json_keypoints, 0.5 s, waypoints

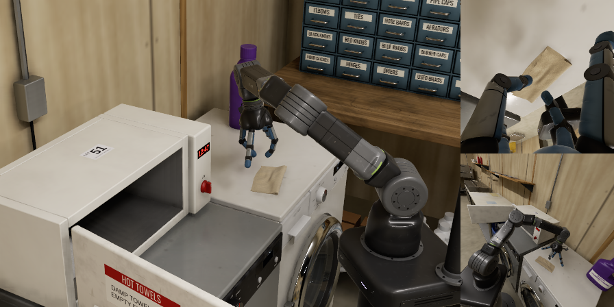R 238 -437 928, -15 12 -98, -77 61 20, 28, tips 0 -22 146, 109 0 134, 0 22 146, -111 0 133. Camera 889 1308 1845, -27 -85 -44, -96 29 2
{"arm": {"points": [256.1, -451.8, 1045.7, 256.2, -451.4, 923.4, 219.7, -422.4, 932.7], "thumb": [0.0, -22.0, 146.4], "index": [108.6, -0.1, 134.4], "middle": [-0.3, 21.5, 146.5], "ring": [-110.6, -0.1, 132.8]}}

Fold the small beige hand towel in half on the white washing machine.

{"arm": {"points": [230.5, -432.2, 1073.0, 248.7, -446.1, 952.5, 209.1, -414.6, 953.5], "thumb": [0.0, -22.9, 146.6], "index": [113.6, -0.1, 129.5], "middle": [-0.3, 23.0, 147.0], "ring": [-111.0, -0.1, 132.0]}}
